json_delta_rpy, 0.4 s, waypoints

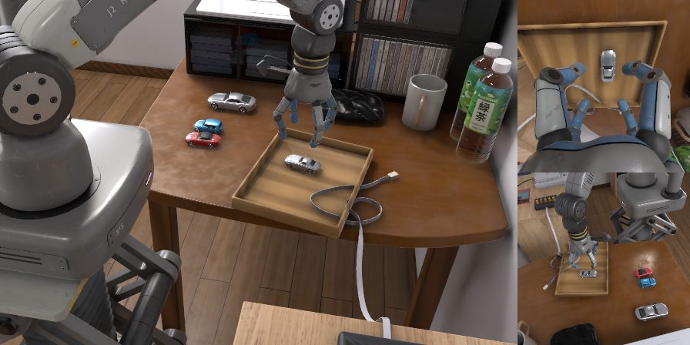R 349 334 819, 0 0 -100, 86 51 0, 70, tips 0 -42 123, 42 0 123, 0 42 123, -42 0 123. Camera 389 -525 1366, -11 79 -61, 99 17 4

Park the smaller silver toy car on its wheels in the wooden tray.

{"arm": {"position": {"x": -12.7, "y": -13.0, "z": 32.3}, "rotation": {"roll": -0.2, "pitch": 0.2, "yaw": 0.0}, "grip": 0.56, "index": {"index_x": 0.6, "index_y": 0.0, "index_z": 0.3}, "middle": {"middle_x": 0.0, "middle_y": 0.9, "middle_z": -0.1}, "ring": {"ring_x": -0.1, "ring_y": 0.0, "ring_z": -0.1}}}
